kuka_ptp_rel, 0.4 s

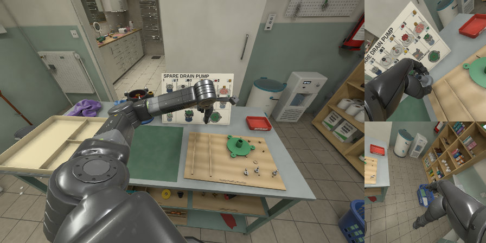R joints 6 125 29 106 116 -75 31, 377 -333 448, 0 0 -100, 100 0 0, 96, tips 15 -12 123, 21 106 124, 4 106 125, -13 107 122, -28 104 102. L joints 59 57 -50 111 42 -96 70, 498 336 145, 1 0 -100, -85 -52 0, 28, tips 14 -26 124, 24 -69 125, 6 -70 125, -10 -42 56, -22 -42 51. Torso joints 316. Base. Head 45 40. Camera 63 60 566, 52 54 -66, 71 -71 -2

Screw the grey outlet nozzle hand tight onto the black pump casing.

R: PTP_REL {A1 0.02, A2 0.04, A3 0.04, A4 -0.08, A5 0.06, A6 -0.06, A7 -0.04}
L: PTP_REL {A1 -0.12, A2 9.77, A3 3.01, A4 -2.22, A5 4.20, A6 0.18, A7 1.45}
L: GRIP(12.9)
